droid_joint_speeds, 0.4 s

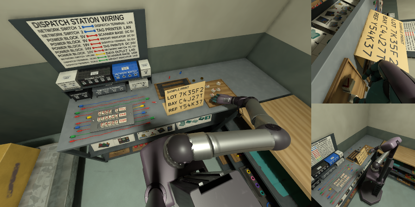R joints 103 82 55 60 -2 67 -165, 347 -529 59, 68 -25 -69, 35 94 0, 29, tips 15 16 124, 15 77 125, 6 43 74, -10 40 66, -21 39 60. Torso joints 758. Base. Camera 8 127 772, 54 -18 -82, -32 -95 0

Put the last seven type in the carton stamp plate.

[-0.02, 0.09, -0.03, -0.03, -0.02, -0.04, -0.05, 0.70, 0.000, 0.000, 0.000, 0.000, 0.000, 0.000, 0.000, 0.000, 0.000, 0.000, 0.000, 0.000, 0.000, 0.000, 0.000, 0.000, 0.000, 0.000, 0.000]
